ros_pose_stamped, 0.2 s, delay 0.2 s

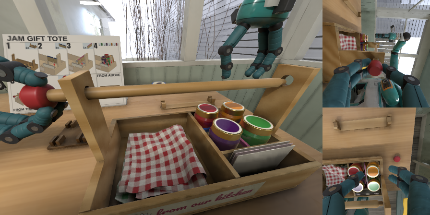R 428 -250 174, 0 0 -100, -1 -100 0, 55, tips 0 -37 145, 12 36 146, -12 36 146. L 341 109 176, 0 -100 -1, 0 -1 100, 20, tips 0 18 145, 12 -19 146, -12 -18 146. Base. Head -10 30. Camera 197 -16 228, 85 -15 -50, -17 -99 0
right_pose: {position: {x: 0.4277, y: -0.2502, z: 0.1739}, orientation: {x: -1.000, y: 0.005, z: 0.000, w: 0.002}}
right_gripper: {position: 0.0553}
right_thumb: {thumb_x: 0.0000, thumb_y: -0.0368, thumb_z: 0.1453}
right_index: {index_x: 0.0115, index_y: 0.0356, index_z: 0.1464}
right_middle: {middle_x: -0.0115, middle_y: 0.0356, middle_z: 0.1462}
left_pose: {position: {x: 0.3413, y: 0.1088, z: 0.1764}, orientation: {x: 0.711, y: 0.000, z: -0.001, w: 0.703}}
left_gripper: {position: 0.0202}
left_thumb: {thumb_x: 0.0000, thumb_y: 0.0184, thumb_z: 0.1446}
left_index: {index_x: 0.0115, index_y: -0.0192, index_z: 0.1460}
left_middle: {middle_x: -0.0115, middle_y: -0.0184, middle_z: 0.1456}
base: {forward: 0.0000, left: 0.0000, turn_left: 0.000}
head: {pan: -0.173, tilt: 0.522}

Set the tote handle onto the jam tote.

right_pose: {position: {x: 0.4276, y: -0.2502, z: 0.1738}, orientation: {x: -1.000, y: 0.005, z: 0.001, w: 0.002}}
right_gripper: {position: 0.0557}
right_thumb: {thumb_x: 0.0000, thumb_y: -0.0371, thumb_z: 0.1453}
right_index: {index_x: 0.0115, index_y: 0.0360, index_z: 0.1464}
right_middle: {middle_x: -0.0115, middle_y: 0.0353, middle_z: 0.1463}
left_pose: {position: {x: 0.3408, y: 0.1002, z: 0.1764}, orientation: {x: 0.710, y: 0.000, z: -0.002, w: 0.704}}
left_gripper: {position: 0.0053}
left_thumb: {thumb_x: 0.0000, thumb_y: -0.0098, thumb_z: 0.1305}
left_index: {index_x: 0.0115, index_y: 0.0055, index_z: 0.1352}
left_middle: {middle_x: -0.0115, middle_y: 0.0053, middle_z: 0.1349}
head: {pan: -0.175, tilt: 0.522}
